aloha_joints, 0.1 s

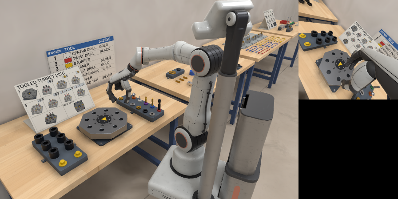R joints 27 -11 120 15 52 -65, 512 -127 213, -3 -1 -100, 99 16 -3, 54, tips 21 29 177, 34 104 178, 9 104 178, -14 57 93, -30 55 85. Torso joints 449. Base. Camera -132 803 855, 39 -78 -50, -89 -45 1
[0.466, -0.197, 2.098, 0.259, 0.907, -1.140, 0.40, 0.021, 0.029, 0.177, 0.034, 0.104, 0.178, 0.009, 0.104, 0.178, -0.014, 0.057, 0.093, -0.030, 0.055, 0.085, 0.449, 0.000, 0.000, 0.000]

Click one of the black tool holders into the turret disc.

[0.350, -0.121, 2.052, 0.266, 0.810, -1.024, 0.40, 0.021, 0.028, 0.177, 0.034, 0.104, 0.178, 0.009, 0.104, 0.178, -0.014, 0.057, 0.093, -0.030, 0.055, 0.085, 0.449, 0.000, 0.000, 0.000]
